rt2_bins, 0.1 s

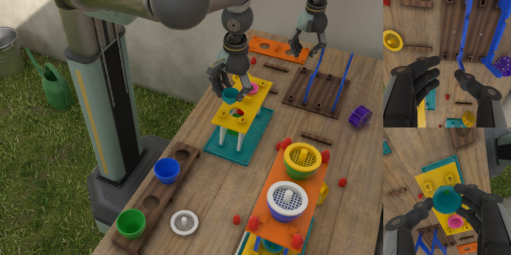R 409 -75 231, 0 -1 -100, -96 27 0, 44, tips 0 -31 144, 23 20 146, 0 31 146, -23 22 146. L 544 254 201, 0 0 -100, 100 0 0, 24, tips 0 22 145, 23 -20 146, 0 -20 146, -23 -20 146. Base. Camera 673 -854 943, -31 62 -72, 90 44 -1

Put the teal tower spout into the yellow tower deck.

0 131 132 117 128 128 128 196 128 128 128 128 128 128 128 128 128 128 128 128 128 128 128 128 128 128 206 128 128 128 128 128 128 128 128 128 128 128 128 128 128 128
